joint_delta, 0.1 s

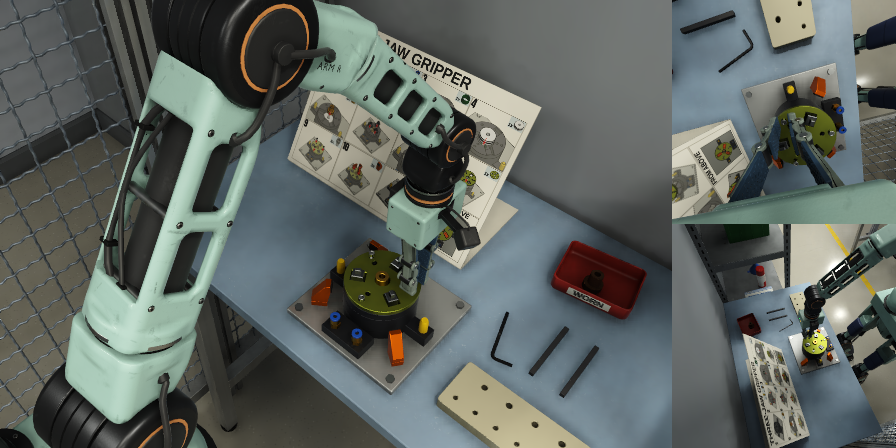R joints -5 28 -8 110 5 42 84, 486 -14 107, 0 0 -100, -100 0 0, 16. Torso joints 405. Base. Camera -28 -317 867, 50 45 -74, 67 -74 1

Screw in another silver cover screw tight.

R554499564499457499260500 B500500500
